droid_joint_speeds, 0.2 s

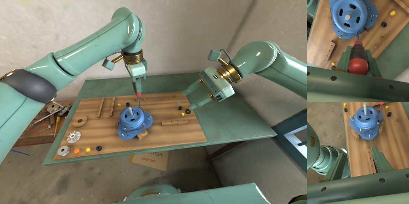R joints 73 67 -55 124 -87 81 -62, 401 -167 247, -1 71 -71, 100 1 -1, 58. L joints 94 11 -70 84 136 -140 -127, 506 23 234, 1 0 -100, 95 31 1, 29. Torso joints 291. Base. Camera 162 -9 524, 65 -7 -75, -11 -99 0

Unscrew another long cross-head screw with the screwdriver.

[-0.01, 0.00, 0.00, 0.00, 0.00, -0.01, -0.01, 0.47, -0.18, -0.08, 0.24, -0.01, 0.13, -0.42, -1.94, 1.00, 0.004, 0.000, 0.000, 0.00]
